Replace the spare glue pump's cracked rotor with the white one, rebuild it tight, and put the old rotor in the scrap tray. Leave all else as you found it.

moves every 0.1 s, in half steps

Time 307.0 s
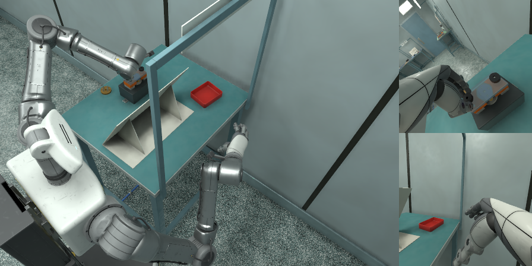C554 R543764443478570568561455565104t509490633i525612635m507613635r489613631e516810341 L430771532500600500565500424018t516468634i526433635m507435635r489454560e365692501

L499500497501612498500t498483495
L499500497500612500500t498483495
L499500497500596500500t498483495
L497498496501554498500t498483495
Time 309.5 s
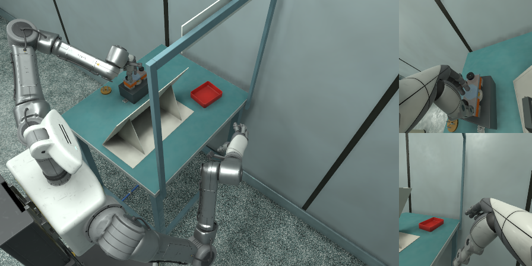C554 R543764443479570568561455565104t509490633i525612635m507613635r489613631e516810341 L433771535500600499496499400036t514477634i526424636m507425635r489456571e346695499

L454498500m500498500
L451498482t501494499
L463498468t501493499
L484498459t500498500
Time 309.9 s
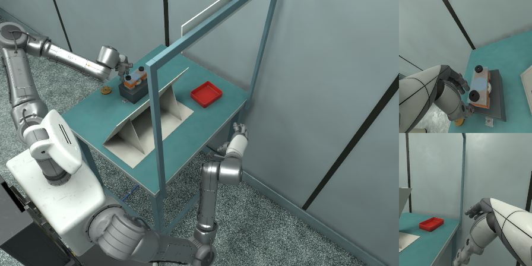C554 R543764443479570568561455565104t509490633i525612635m507613635r489613631e516810341 L425771533500600500496500400037t514476634i526423635m507423635r489456571e336697496

L504498459e509492500
L523498471
L536498483
L545498488i501507499
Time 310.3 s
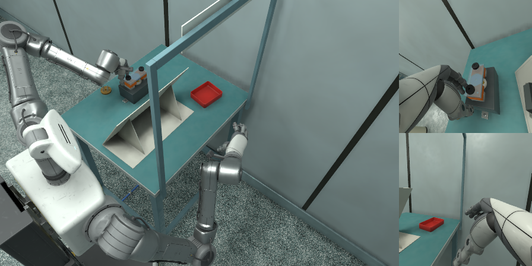C554 R542764443479570568561455565104t509490633i525612635m507613635r489613631e516810342 L427771527500600500497500400041t514475634i525413636m507423635r489456571e339696496

L547498489i501513499
L547498489i500514498
L538498498i499510498m501511498
L517498519i499500500m500513498
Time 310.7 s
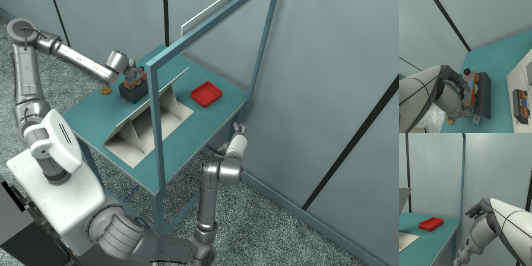C554 R543764443479570568561455565104t509490633i525612635m507613635r489613631e516810341 L435771527500600500496500400038t514475634i526426635m507415637r489456571e348694499

L496498537i500496501m500509498
L481500542m500501500
L473500533m500498501
L461498517i500499500m500497501e471502491
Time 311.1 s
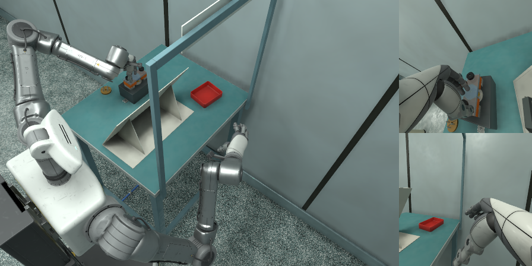C554 R543764443479570568561455565104t509490633i525612635m507613635r489613631e516810341 L433772535500600499496499400036t514476634i526424635m507425635r489456571e346696499

L454496500
L452498483m500499500
L461500467t501493499
L482500458t500498500
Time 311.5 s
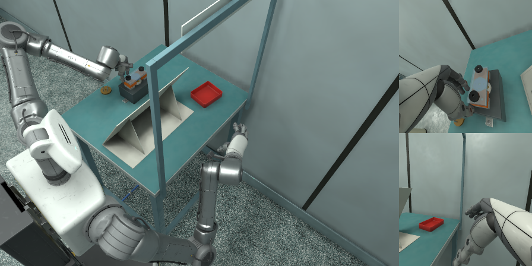C554 R542764443479570568561455565104t509490633i525612635m507613635r489613631e516810341 L424772532500600500496500400036t514475634i526423635m507423636r489456571e337697496

L504498459
L524498472t500501500
L536498483
L545498488i501507500
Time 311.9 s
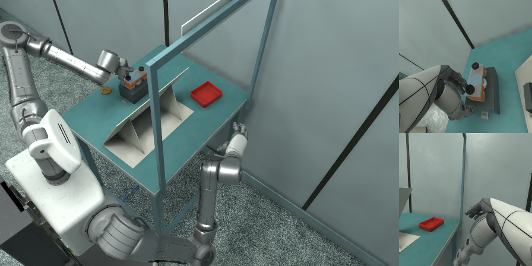C554 R542764443479570568561455565104t509490633i525612635m507613635r489613631e516810341 L427772527500600500497500400041t514475634i525413636m507423636r489456571e339696497

L547498489i501513499
L547498489i500514498e550488514
L538498498i500510498m501510498
L517498519i500499500m501513497
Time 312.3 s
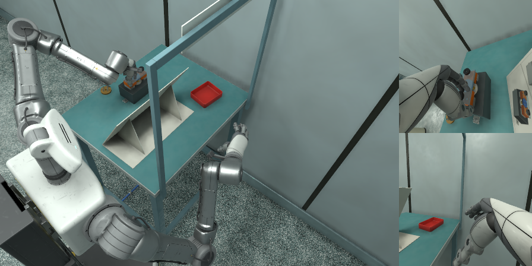C554 R543764443479570568561455565104t509490633i525612635m507613635r489613631e516810341 L436772527500600500496500400037t514475634i526427634m507418636r489456571e348694499

L496496537i500496501m500510498
L482498540m500501500
L473500533m500498501
L463498518m500496501
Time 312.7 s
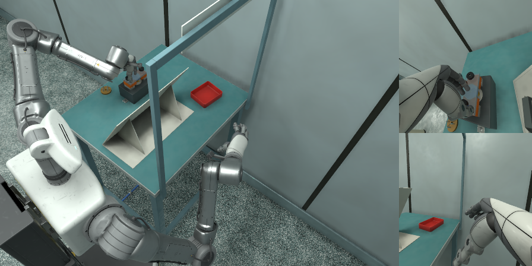C554 R543764443479570568561455565104t509490633i525612635m507613635r489613631e516810341 L433772535500600499496499400036t514476634i526424635m507425635r489456571e346695499

L454496500
L451498482t501494499
L461498467t501493499
L482498458t500498500
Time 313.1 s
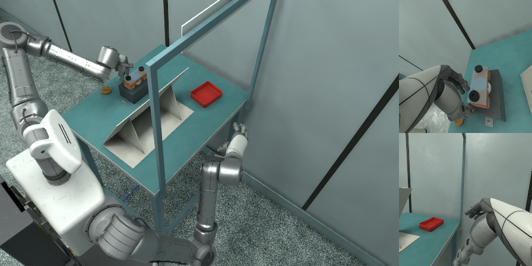C554 R542764443479570568561455565104t509490633i525612635m507613635r489613631e516810341 L424772532500600500496500400036t514475634i526424635m507423635r489456571e336697496

L504498459
L524500472e529488509
L536500483
L545498488i501507499
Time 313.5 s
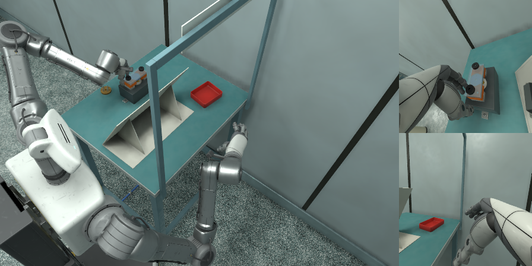C554 R542764443479570568561455565104t509490633i525612635m507613635r489613631e516810341 L427772527500600500497500400041t514475634i525413636m507423635r489456571e339696497

L547498489i501513499
L547498489i500514498m501504499
L538498498i499509499m501511498
L517498519i499500500m500513497
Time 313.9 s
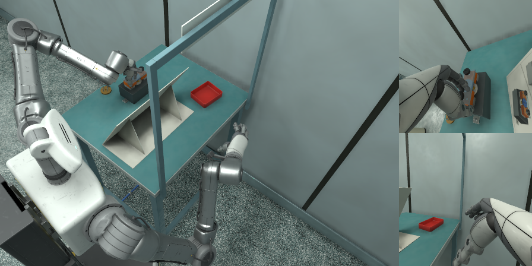C554 R543764443479570568561455565104t509490633i525612635m507613635r489613631e516810341 L435772527500600500496500400038t514475634i526427635m507415637r489456571e348694499

L496498537i500496501m500509498
L482500540m500501500
L473498533m500498501
L463498518i500499500m500497501
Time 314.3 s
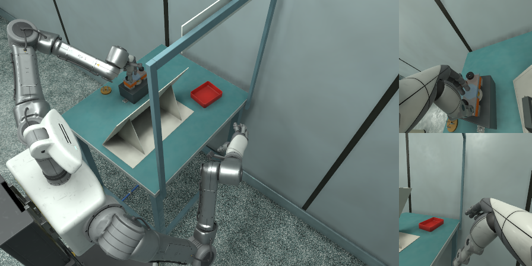C554 R543764443479570568561455565104t509490633i525612635m507613635r489613631e516810341 L434772534500600499496499400034t514475634i526424635m507426635r489456571e346696499

L454496500
L451498482m500499500
L459500475t501493499
L480500482t500498500e489496492
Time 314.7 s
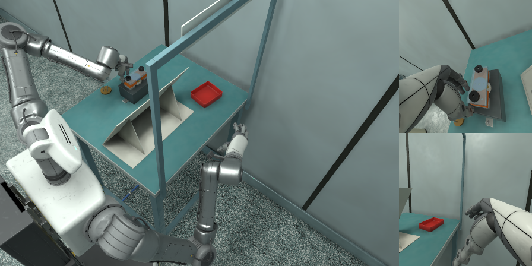C554 R542764443479570568561455565104t509490633i525612635m507613635r489613631e516810341 L424772533500600500496500400036t514475634i526423635m507423635r489456571e336697496

hold
Lt500501500
hold
hold
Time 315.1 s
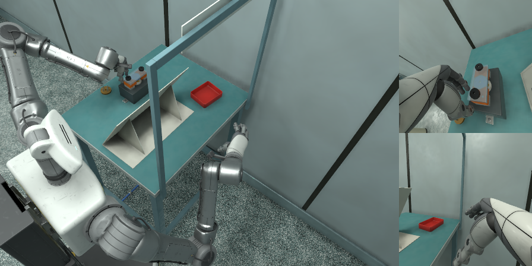C554 R543764443479570568561455565104t509490633i525612635m507613635r489613631e516810341 L424772532500600500496500400036t514475634i526423635m507423635r489456571e336697495

L501496478
L505498462
L517498468
L530498482
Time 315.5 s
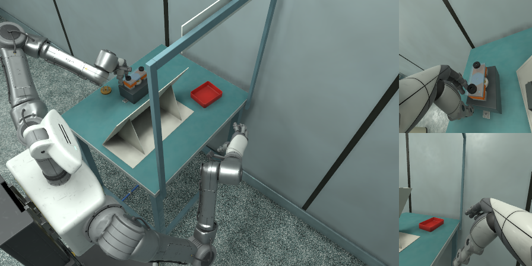C554 R542764443479570568561455565104t509490633i525612635m507613635r489613631e516810341 L425772528500600500496500400039t514476634i525417636m507423635r489456571e337696496

L542498489i501507499
L547498489i501512499
L547498489i500514498
L541498493i499511498m501509498
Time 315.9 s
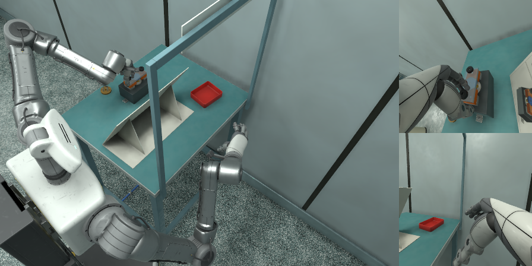C554 R543764443479570568561455565104t509490633i525612635m507613635r489613631e516810341 L433772527500600500497500400041t514476634i526424635m506413637r489456571e346695499

L523500513i499501500m501513498
L501500532i500497501m500511498
L484498541i500496501m500502500
L477498538m500498500
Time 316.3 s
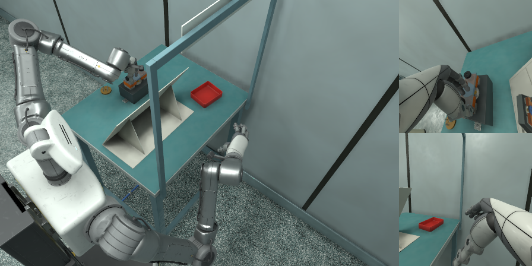C554 R543764442479570568561455565104t509490633i525612635m507613635r489613631e516810341 L435772532500600500496500400034t514476634i526424635m507426635r489456571e347696499

L465498522e475500491
L456498505i500499500
L450498486
L455500473t501493499
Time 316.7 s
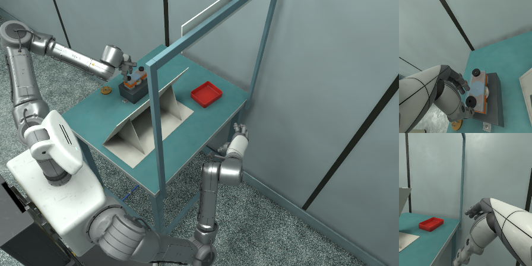C554 R543764442479570568561455565104t509490633i525612635m507613635r489613631e516810341 L427772534500600500496500400039t514478634i526423635m507423635r489456571e340696497

L476500461t501496500
L498498458t500499500
L518498467t500501500
L533498482
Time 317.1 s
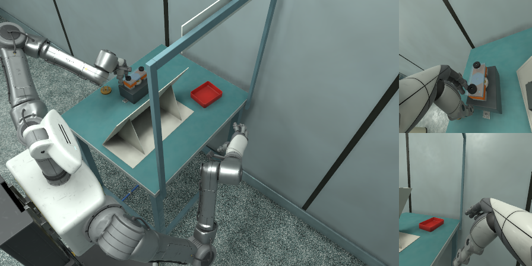C554 R543764443479570568561455565104t509490633i525612635m507613635r489613631e516810342 L424772528500600500496500400037t514475634i525420636m507423635r489456571e337697496

L543498487i501506499
L547498489i501512499
L547498489i500514499m500502500
L542498494i499511499
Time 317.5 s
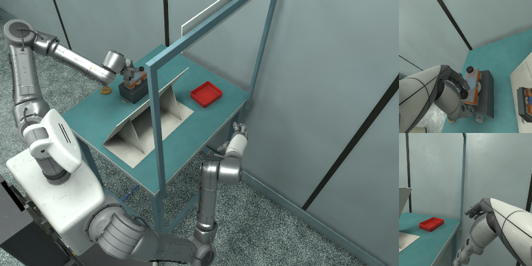C554 R543764443479570568561455565104t509490633i525612635m507613635r489613631e516810341 L433772527500600500497500400041t514475634i526424635m506413637r489456571e346695499

L523498513i500501500m500513498
L502498530i500497500m500511498e508498502
L485498540i500496500m500502499e496498498
L477498538m500498500
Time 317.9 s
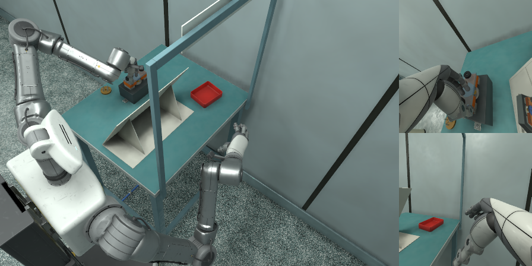C554 R543764442479570568561455565104t509490633i525612635m507613635r489613631e516810341 L435772532500600500496500400034t514476634i526424635m507426635r489456571e348695499

L465498522
L456498505
L449498488
L455498473t501494500
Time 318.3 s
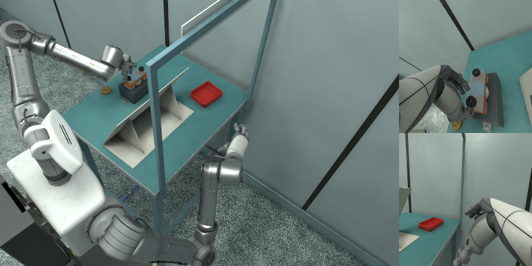C554 R543764442479570568561455565104t509490633i525612635m507613635r489613631e516810341 L427772534500600500496500400039t514478634i526423635m507424635r489456571e339696497

L478498461
L501498457t500499500
L520498468
L531498481i500501500
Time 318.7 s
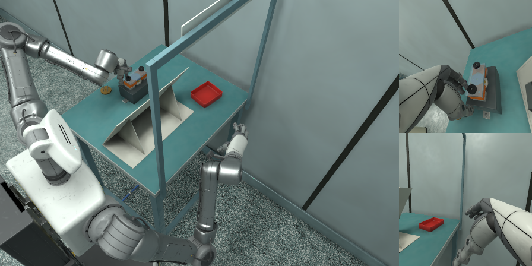C554 R542764443479570568561455565104t509490633i525612635m507613635r489613631e516810341 L425772528500600500497500400039t514475634i525417636m507424635r489456571e337697496

L541498488i501507500
L544498490i501512499
L544498490i500514499e548488513
L541498493i499511498
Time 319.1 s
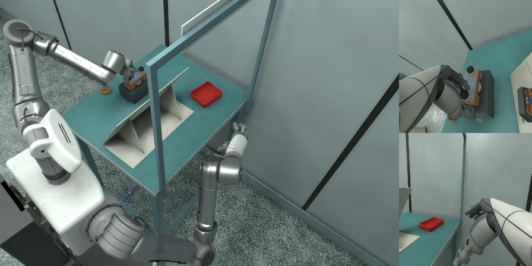C554 R542764443479570568561455565104t509490633i525612635m507613635r489613631e516810341 L433772527500600500497500400040t514475634i526424635m505413637r489456571e346695498

L524498511i499502500m502512498
L502498529i500497500m501512498
L483498539i500496500m500504499
L475498537i500497500m500499500
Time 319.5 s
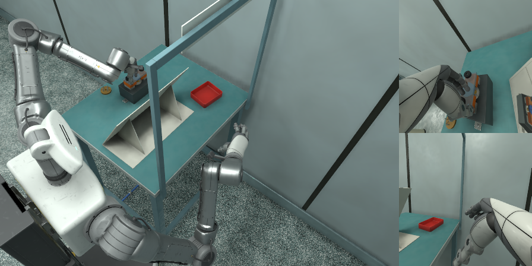C554 R543764442479570568561455565104t509490633i525612635m507613635r489613631e516810341 L435772532500600500496500400034t514475634i526425635m507426634r489456571e347695499

L467498523m500497501
L460496506
L453498486
L456498471
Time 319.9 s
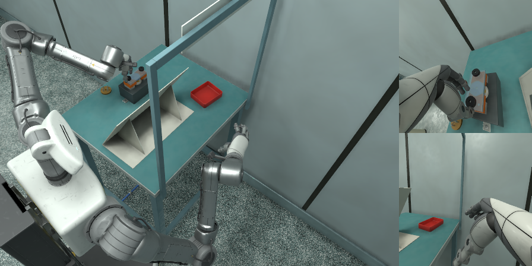C554 R543764442478570568561455565104t509490633i525612635m507613635r489613631e516810341 L427772534500600500496500400038t514477634i526423635m507423635r489456571e339697497

L477498462
L499498461
L519498469e526488507
L533498482
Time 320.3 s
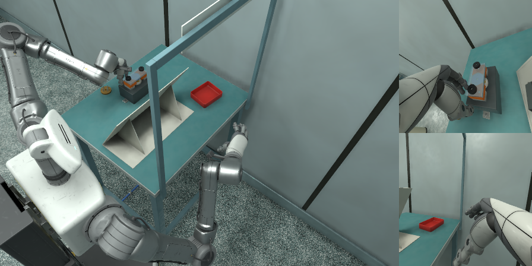C554 R542764443479570568561455565104t509490633i525612635m507613635r489613631e516810341 L425772528500600500497500400039t514475634i525418636m507423635r489456571e337696496

L541498488i501506500
L547498489i501511499
L547498489i501515499
L549496493i500514498m501501499
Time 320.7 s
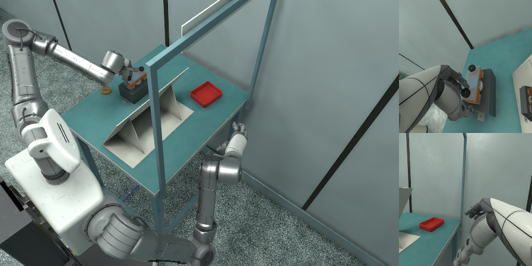C554 R542764443479570568561455565104t509490633i525612635m507613635r489613631e515810341 L431772528499600500498500400042t514475634i526418636m503416637r489456571e345695498

L536496509i500512498m503508498
L511498526i500501500m502512497
L483498539i500496501m502505499
L470498538i500495501m501500500
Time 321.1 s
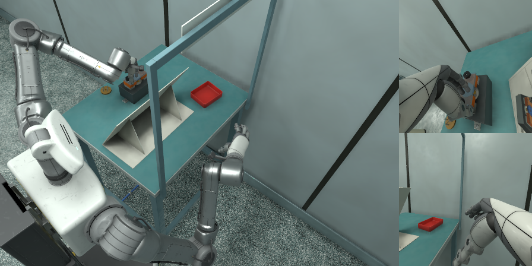C554 R543764442479570568562455565104t509490633i525612635m507613635r489613631e516810341 L435772532500600500496500400034t514475634i526427635m507425634r489456571e347695499

L464498524m500498501
L465498506i500498500
L477498487
L496498475t501494499
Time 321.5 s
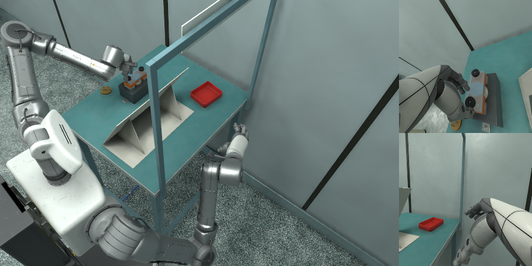C554 R543764442479570568561455565104t509490633i525612635m507613635r489613631e516810341 L429772534500600500496500400039t514478634i526423635m507423635r489456571e341697498

L504500480t501495500
Lt500499500
Lt500501500
hold
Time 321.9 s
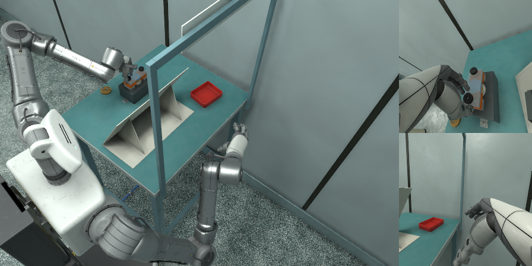C554 R543764443479570568561455565104t509490633i525612635m507613635r489613631e516810341 L430772532500600500496500400036t514475634i526423635m507423635r489456571e342696498

Lt500499500i500501500m500502500
Lt501496500i500505500m500505500
Lm500505500
Lt501496500i500505500m500505500
Lt500497500i500505500m500505500
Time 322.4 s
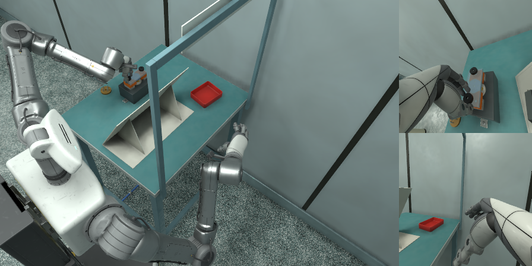C554 R543764443479570568561455565104t509490633i525612635m507613635r489613631e516810341 L430772532500600500496500400027t515471634i526428635m507428635r489456571e342696498

Lt500497500i500505500m500505500
Lt500497500i500505500m500505500
Lt501496500i500501500m500501500
Lt500497499i499502499m500502499
Lt501490497i499505498m500505497r500500497
Lt501485495i499509497m499509496
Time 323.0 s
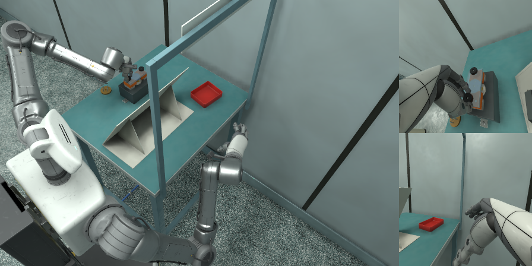C554 R543764443479570568561455565104t509490633i525612635m507613635r489613631e516810341 L430772532500600500496500400020t516468634i526432635m507433635r489456570e342696498

Lt501485496r500500497
L500498496500506500500t501485496r500500497
L502498496500538500500t501485496i498508498r500500497e472502489
L501498498500576500500t501485496r500500497
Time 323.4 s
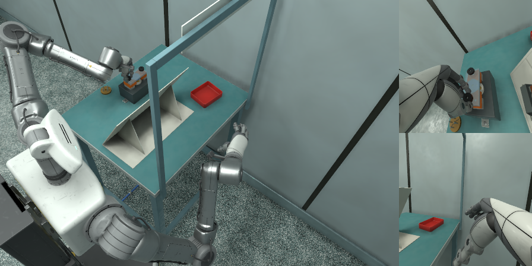C554 R543764443479570568561455565104t509490633i525612635m507613635r489613631e516810341 L430772532500600499485499401018t516467634i526433635m506434635r489456566e339697497

L499496497501594498500t501485496r500499497
L499498497501596498500t501485495r500499497
L500498496499594497500t500485496i499510497m501506498r500499497
L502496496499590497500t500486496
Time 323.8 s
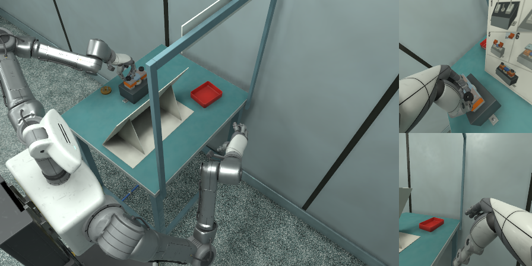C554 R542764443479570568561455565104t509490633i525612635m507613635r489613631e516810341 L429772532499600500420499439017t516466633i526430636m506436634r489455562e327699492

L503496495499586497500t500487496i499513496m501503499r500499498e502488496
L503496495500582500500t500486496
L505496491500580500500t500486496i498515496r500499499
L504496489498584499500t499486496m500499501e537514527
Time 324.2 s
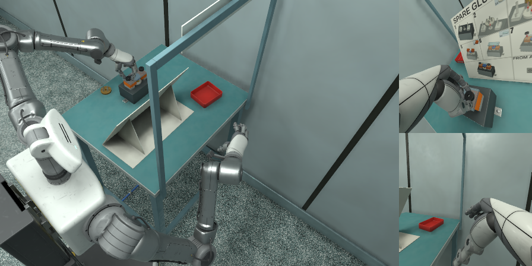C554 R543764443479570568561455565104t509490633i525612635m507613635r489613631e516810341 L429773534500600501400500495013t516465633i526430636m506441632r489454560e329698492

L503496486497588501500t499487496i498513496m500497502e549524536
L503496486497594501500t499486496i498514496
L501496482496598503500t499488496m501495502
L499496486497600501500t499487496i498518494m501499500
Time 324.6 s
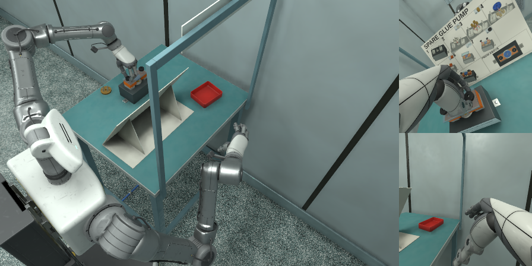C554 R543764443479570568561455565104t509490633i525612635m507613635r489613631e516810341 L430772533501600502414500551014t516464633i526430636m506439634r489454560e340702499

L501498487496590503500t499486496i497518494m501501500e589520537
L497496485496556503500t499486496i497519494m501499501
L494496485498522504500t499485495i498516495m501496502
Lt499484495
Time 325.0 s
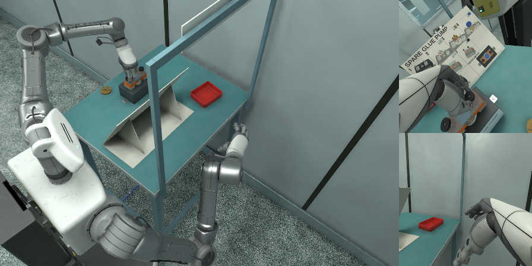C554 R543764443479570568561455565104t509490633i525612635m507613635r489613631e516810341 L431772533501600501442500582013t516465634i525430636m506443633r489454560e351705503

Lt499484495m501494502
L498496495500500500500t501484495i499514496m500501499
Lt501484495
Lt501484495
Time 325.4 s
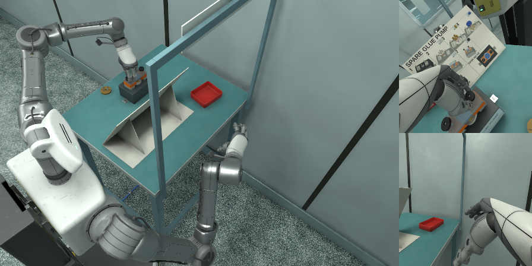C554 R543764443479570568561455565104t509490633i525612635m507613635r489613631e516810341 L431772533502600501441500581013t516465634i526430636m506443633r489454560e351705504

Lt501484495
Lt501484495
L499498497500500500500t501484495
Lt501484495
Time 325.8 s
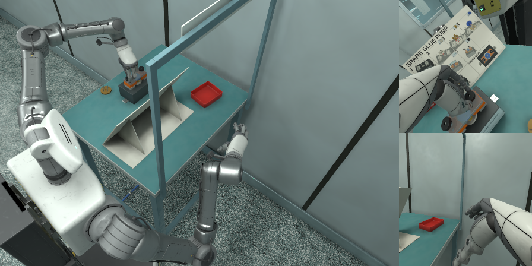C554 R543764443479570568561455565104t509490633i525612635m507613635r489613631e516810341 L431772534502600501441501581012t516465634i526430636m506443633r489454560e351705504

Lt501485496
Lt501485496
L499498497500500500500t501485495
Lt501485495i497515496
L499498497t501485495m500499500
Lt501485495
Lt501488496i498513496
L494498490499502502500t500496499i500505499m500501500
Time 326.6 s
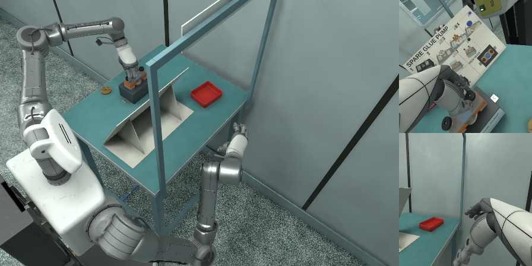C554 R543764443479570568561455565104t509490633i525612635m507613635r489613631e516810341 L431772534503600501441501581012t516464634i526430637m506443632r489454560e351705504

L490496485499504506500t500501500i500499500m500501500
L489496487m500499500
L491498488m500498500
Lt500499500i500499500
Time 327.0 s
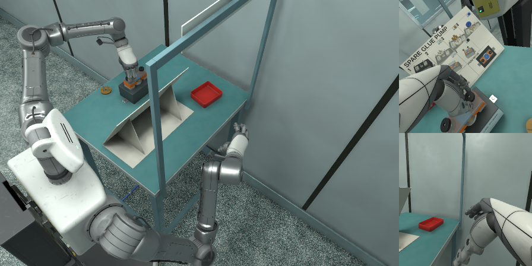C554 R543765443479570568561455565104t509490633i525612635m507613635r489613631e516810341 L431772533501600501442500582015t516467634i526429637m506444632r489454560e351705504

Lt500501500i500497500m500495501
L492496489t499505499i500495499m501487502r500501503
L492494489t498510499i500494499m502478503r500501506
L492484489t499508500m502474504r500501506
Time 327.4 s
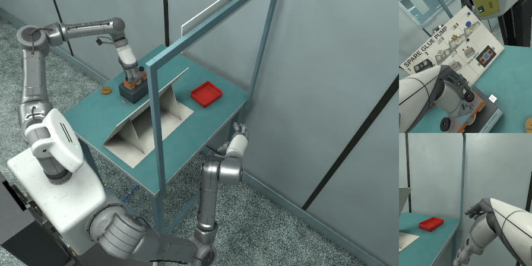C554 R543764443479570568561455565104t509490633i525612635m507613635r489613631e516810341 L431772533500600501442500582022t515471634i526425636m505440631r489454562e351705504

L493472487t499503500i500499499m503476503r500501506
L500460496m500497501r500501505
L503456499m500505500r500501504
L503468499m499507500r500501502
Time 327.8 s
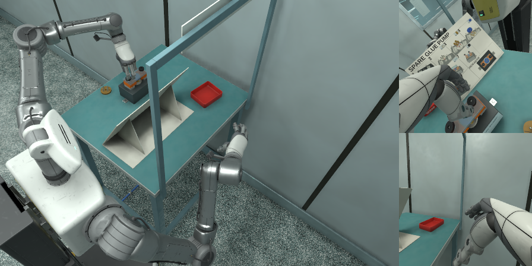C554 R543764443479570568561455565104t509490633i525612635m507613635r489613631e516810341 L429765532500600500443500582039t514476634i526423635m507419635r489456570e350703503

hold
hold
Lm500501500
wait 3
L502496496
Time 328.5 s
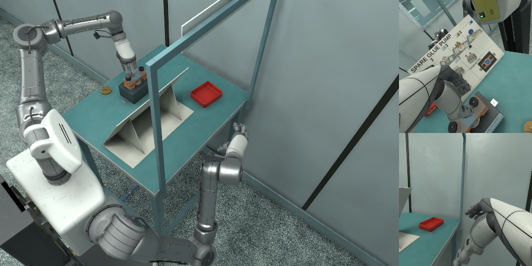C554 R543764443479570568561455565104t509490633i525612635m507613635r489613631e516810341 L430764532500600500443500582037t514476634i526423635m507423635r489457571e350703503

hold
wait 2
Lt500501501i500499501
Lt498507502i498491503m499509495
Lt497519502i495479502m499523479
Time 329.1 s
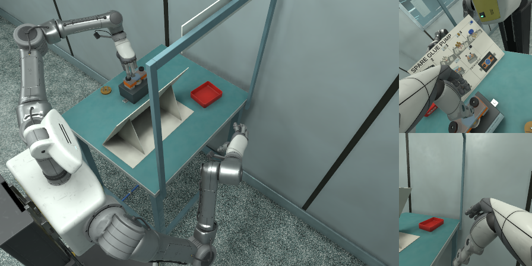C554 R543764443479570568561455565104t509490633i525612635m507613635r489613631e516810341 L430763532500600500443500582038t514477634i526422636m507423635r489457571e350703503

Lt496527500i495471499m500529458
Lt496526497i494476496m500519458
Li496487497m501506473
Li496495498m501501489
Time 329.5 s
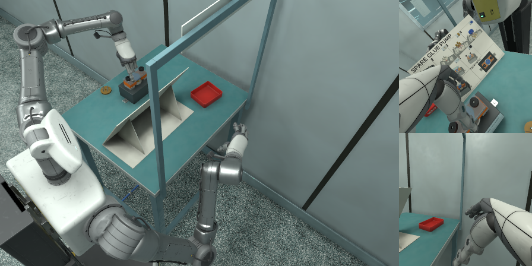C554 R543764443479570568561455565104t509490633i525612635m507613635r489613631e516810341 L430763532500600500443500582070t509508634i518389635m506454586r489457571e350703503

Lm500500495
Lm500499496
L482502499500496500500t501494501i500502501
L445512509500488500500t502491501i500504500e463500489
